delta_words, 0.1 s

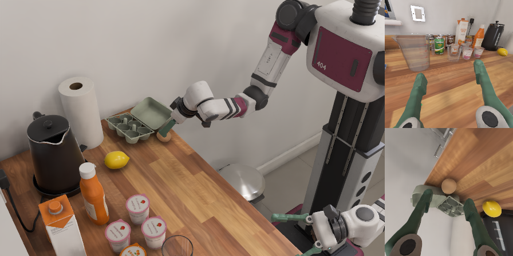R -77 910 1077, -46 84 29, -53 0 -85, 68. L 220 883 603, -98 13 -17, -20 -33 92, 100. Camera 993, 0 65 76, 100 0 0

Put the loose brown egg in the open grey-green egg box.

R left 5 down 12 away 4 tipaway 0 L right 0
